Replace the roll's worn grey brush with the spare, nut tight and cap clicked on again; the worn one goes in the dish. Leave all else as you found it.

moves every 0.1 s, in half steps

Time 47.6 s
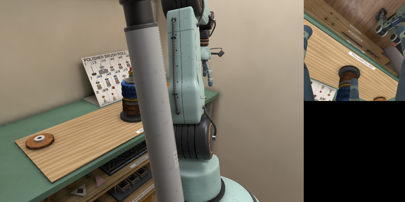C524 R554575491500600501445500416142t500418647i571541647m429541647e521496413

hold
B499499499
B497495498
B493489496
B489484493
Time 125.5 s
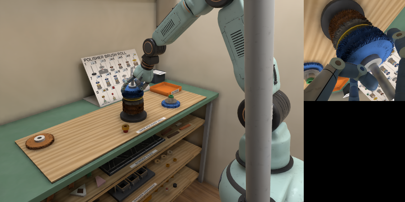C524 R483593498467589531435454561093t500526596i560533650m439534650e554488429

Ri486495502
Rt500501501
Rt500501501
Rt500500502
R501500498
R500488500
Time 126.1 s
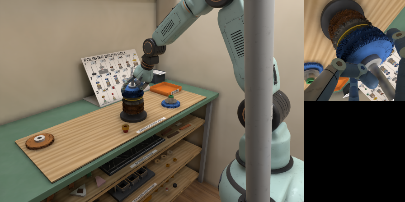C524 R483593498467589531435454561094t500527599i559533650m439533650e554488429

R498472500
R498444500
R500422500
R500406500
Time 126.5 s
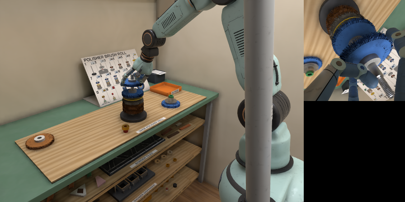C524 R482582498467589531435455561092t500527600i559531650m439532650e558486425

R500398500
R500402500
R498416500
R483434496
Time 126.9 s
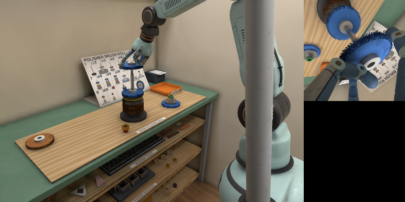C524 R483564498467589531435455561092t500527600i560531650m440531650e563483421

R464450488500498500500
R437474476500494500500
R416492467500492500500
R402502462500492500500
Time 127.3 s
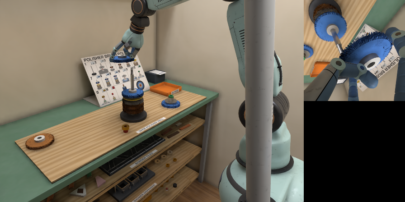C524 R472555494466589530433455559092t500527600i560531650m440531650e558485422

R400506462500492500500
R402520462500490502500
R409536464500488502500
R423558469500488502500
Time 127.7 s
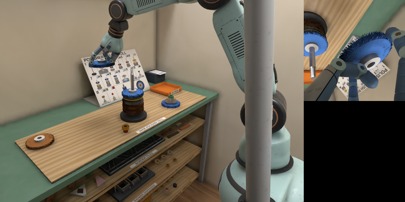C524 R449559485465589527429455554092t500527600i560531650m440531650e546490425

R436578474500488502500
R457592484500490502500
R475602490500490502500
R491606496500490502500
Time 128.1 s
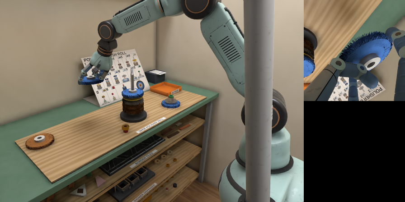C524 R439578480462589525425455548092t500527600i560531650m440531650e537497428

R500608498500492500500
R502604501500492500500
R502600501500492500500
R502580500500494502500
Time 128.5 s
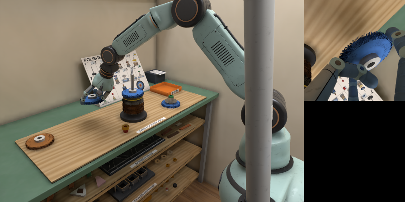C524 R438598480461589523422455544092t500527600i560531650m440531650e530503432

R501554498499496502500
R502528500
R502508500500498500500
hold
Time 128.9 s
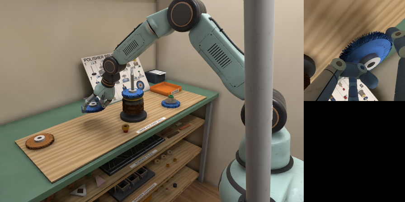C524 R439608480460589521421455542092t500527600i560531650m440531650e528505434

hold
R500518500
R500540502
R500564502
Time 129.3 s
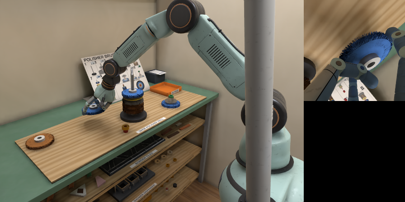C524 R439611480460589521421455542092t500527600i560531650m440531650e527507434

R500574500
R501566498
R502546500
R500530500
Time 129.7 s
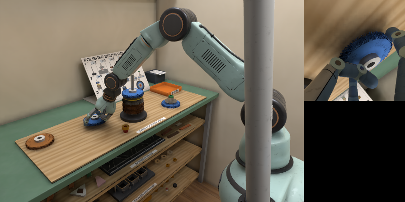C524 R439625480460589521421455542092t500527600i560531650m440531650e522514437

R500520500
R500510500
hold
hold
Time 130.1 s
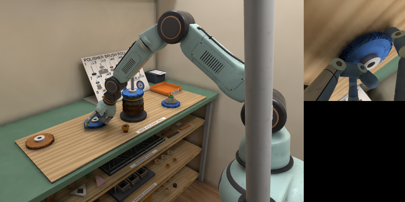C524 R439629480460589521421455542092t500527600i560531650m440531650e521515438

R500500500t500499498i501501501m499501501
Rt500499497i500500501m500500501
Ri498499502m502499502
Ri498499502m502499502
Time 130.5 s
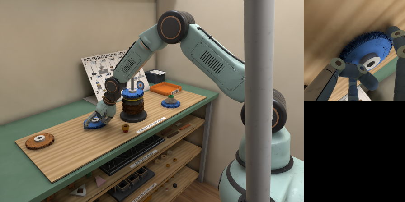C524 R439629480460589521421455542094t500526597i562531651m438531651e521515438

Ri499500501
Rt500500501i502503500m498503500
Rt500501501i506506498m494506498
Rt500501501i508505497m490507496
Rt500501502i509506496m490507496
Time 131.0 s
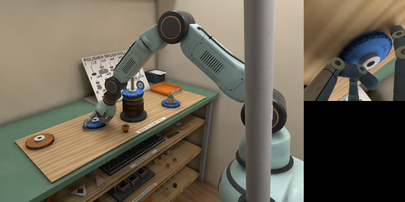C524 R439629480460589521421455542104t500527598i567536650m432536650e521515438

Ri506505496m494505496
Ri503504497m497504497
Rt500499498i502503498m496504497
R500496500t500500499i501502499m500501499
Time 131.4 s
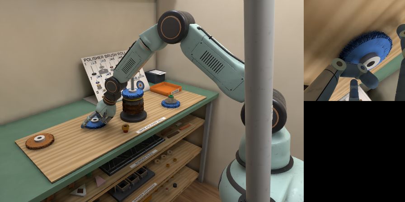C524 R439629480460589521421455542114t500527599i572541647m425542646e521515438

R500478500
R500454500t500500501
R500422500500502500500t500500501
R500400500500506500500
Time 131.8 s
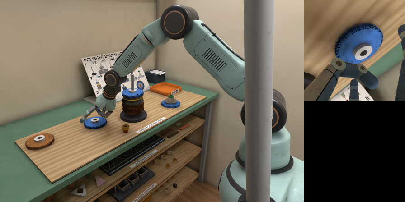C524 R439619480460589522422455542114t500527599i573542646m427541646e524510436

R500390500500508500500t500501501
R498388500500508500500t500501502m500501500
R498388500500508498500
R500390500500508498500t500500502
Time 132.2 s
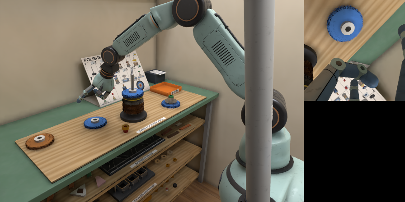C524 R439598480461589524424454546115t500528601i573542646m427542646e532501431

R504388501500508500500
R512392505500508500500t500500501
R528398512500510500500
R546406520500510498500t500500498
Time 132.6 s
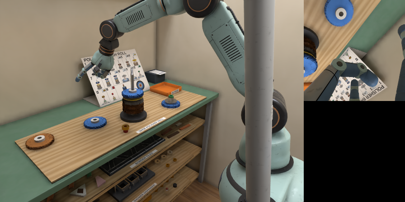C524 R442572481463589526428454552115t500528602i573542646m427542646e540494427

R568424527500510498500
R586446533500510500500
R598468538500510500500
R602484539500510498500
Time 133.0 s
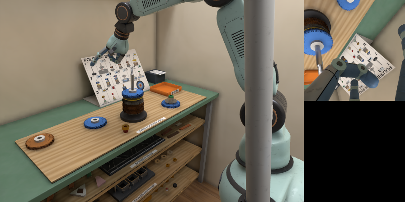C524 R459559488464589529432454557115t500528600i573542646m427542646e553487424

R602496539500508498500
R597500536500508498500
R579500528t500500501
R555500522502504500500
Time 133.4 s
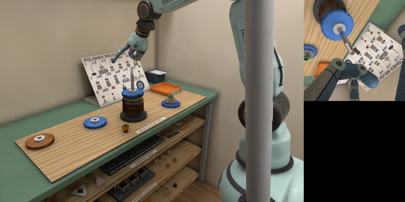C524 R480558496466589530435455560115t500528600i573542646m427542646e563483420

R526500512t500500502
R507500502500502498500
R500500500
hold
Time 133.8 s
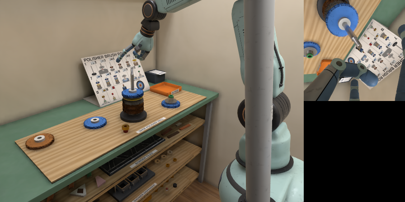C524 R483558498467589531435455561115t500528602i573542646m427542646e564482420

R500504500t500499498
R500522498
R500544498t500499498
R500570500t500499498
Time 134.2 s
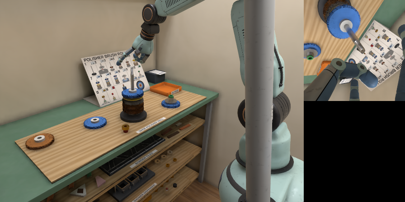C524 R483563498467589531435455561114t500527600i573542646m427542646e563483420

R500592500t500500497
R500602500
R500604498
R501596498
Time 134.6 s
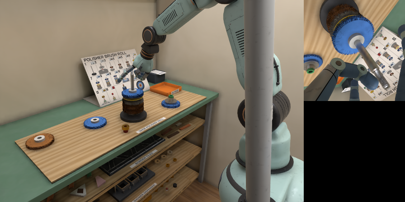C524 R483584498467589531435455561114t500527597i573542646m427542646e557486426

R501586498t500500501
R500562500
R500538500
R500518500t500500502
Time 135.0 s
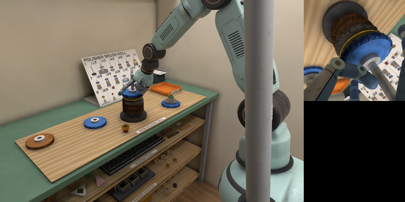C524 R483598498467589531435455561114t500527598i573542646m427542646e552489431

Rt500500501
Rt500499498
hold
Rt500499498i500500499m501499500
Rt500500499i494497502m505497502
Ri486492505m514492505
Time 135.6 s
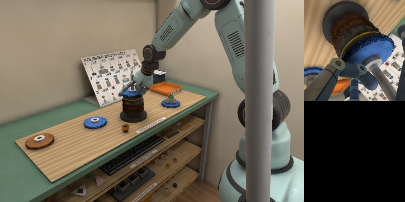C524 R483599498467589531435455561111t500526597i571541646m429541646e552490431

Ri486492505m514492505
Ri486492504m514492504
Rt500500501i486492503m514492503
Ri485492503m514492503
Rt500501502i486494503
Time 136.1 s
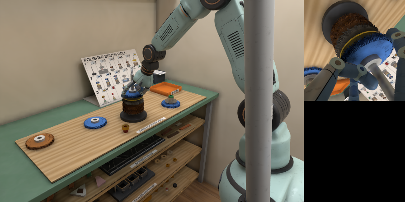C524 R483599498467589531435454561094t500526597i560533651m438534650e552490431

Ri487495502m514495503
Rt500501502
Rt500500501
Rt500499498
hold
R501500498
R500490500
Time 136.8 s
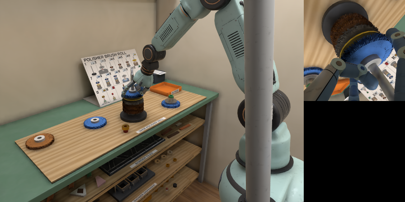C524 R483599498467589532435454561093t500526597i559532651m438534651e552490431

R499472502
R499444502
R500420500
R500404500
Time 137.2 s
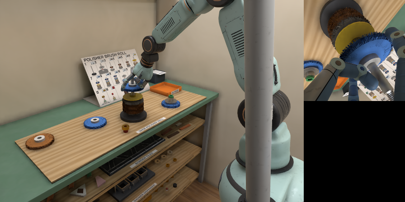C524 R482588498467589531435455561092t500526597i560530651m439532651e556487427

R500398500
R500396500
R498400500
R496414499
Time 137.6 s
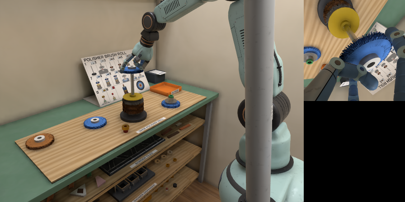C524 R483568498467589531435455561092t500526597i560530651m439532651e562483421

R487430497500498500500
R464454486500496500500
R437476476500494500500
R414492467500494500500
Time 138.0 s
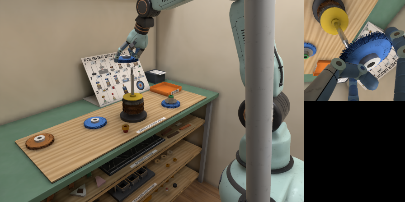C524 R475555495466589530434455560092t500526597i560530651m439532651e561484421

R403500464500492500500
R400508462500490500500
R404518461500490502500
R409536464500488502500
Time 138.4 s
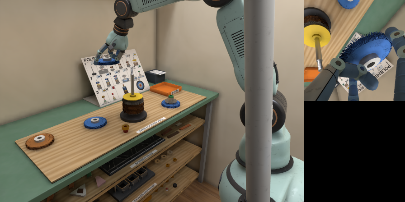C524 R454557486465589528430455555092t500526597i560530651m439532651e549489425

R420556468500488502500
R439576476500488502500
R457592482500488502500
R475602490499488502500
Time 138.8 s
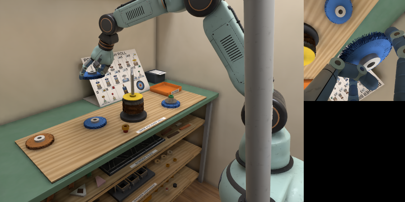C524 R440572480463589525425455549092t500526597i560530651m439532651e538495427

R491604496499490502500
R500608500500492500500
R502600501500492500500
R502580501500492502500
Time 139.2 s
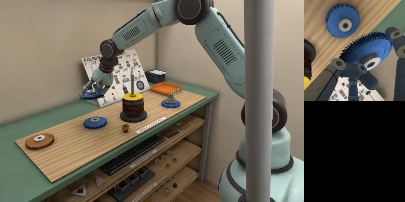C524 R438595480461589522422455544092t500526597i560530651m439532651e532501431

R502552500
R502528500500498500500
hold
hold
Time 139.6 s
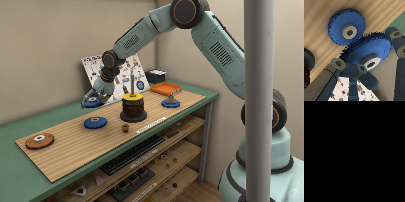C524 R439602480460589521421455542092t500526597i560530651m439531651e530503433

hold
R501518498
R501538498
R501558498
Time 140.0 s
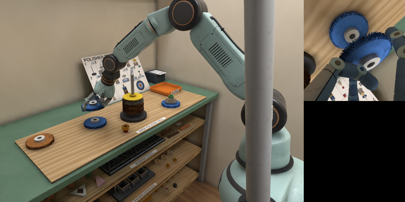C524 R439608480460589521421455542092t500526597i560530651m439532651e529505433

R502570500
R502566500
R500550500
R500534500
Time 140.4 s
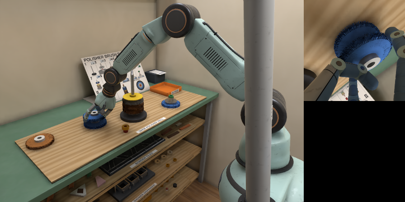C524 R439620480460589521421455542092t500526597i560530651m439531651e524510436

R500524500
R500510500
hold
hold
Ri501501501m499501501
